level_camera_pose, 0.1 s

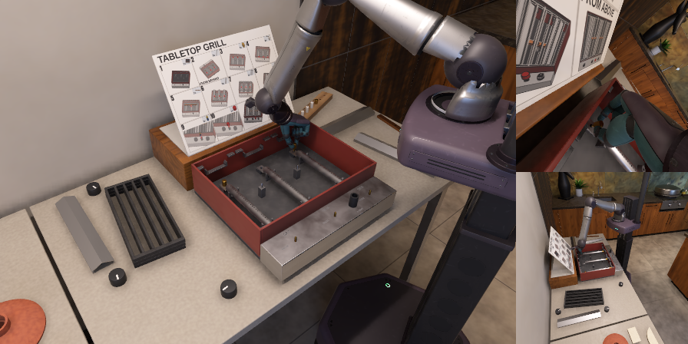R 124 759 1073, 14 99 -8, 64 -3 77, 2, tips 15 35 124, 16 59 125, 7 44 64, -10 42 58, -22 41 52. Base. Camera 833, 0 64 77, 100 -1 0
R531690518514599492564497577002t500500500i500500500m500500500r500500500l500500500 B500500500

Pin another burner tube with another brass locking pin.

R531691518514599492564497577000t501506498i501494498
